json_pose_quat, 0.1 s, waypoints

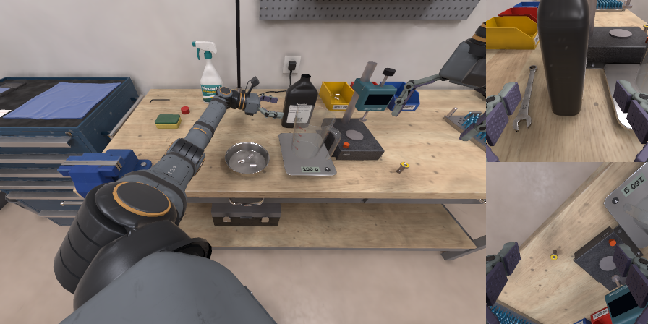R 608 19 252, -1 0 -100, 0 100 0, 106. L 690 434 86, 73 -65 -21, -66 -75 0, 106. Camera 111 60 480, 48 49 -73, 71 -70 0
{"right": {"position": [0.608, 0.019, 0.252], "rotation": [0.003, 0.000, -1.000, 0.002], "gripper": 0.106}, "left": {"position": [0.690, 0.434, 0.086], "rotation": [0.223, 0.727, -0.275, 0.588], "gripper": 0.106}}

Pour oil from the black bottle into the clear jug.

{"right": {"position": [0.608, 0.019, 0.251], "rotation": [0.002, 0.000, -1.000, 0.001]}, "left": {"position": [0.697, 0.427, 0.087], "rotation": [0.223, 0.727, -0.276, 0.588]}}
